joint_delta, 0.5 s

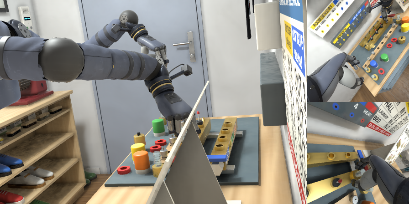R joints 81 5 -100 68 -127 96 -59, 616 -42 79, 1 0 -100, 58 -81 0, 33, tips 16 22 124, 24 71 125, 6 71 125, -10 43 56, -22 42 51. L joints 24 65 -2 104 80 -81 -14, 502 402 213, 0 0 -100, -86 51 0, 31, tips 15 -23 124, 24 -70 125, 7 -70 125, -10 -40 66, -21 -39 60. Torso joints 756. Base. Camera 689 -990 399, -15 97 -21, 98 12 -14

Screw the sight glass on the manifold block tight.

R546674436702446138081505t499498499i500502500m500502500r500498506l501498507 L500500500500499500500499t500500500i500500500r500500500l500500500 B500500500
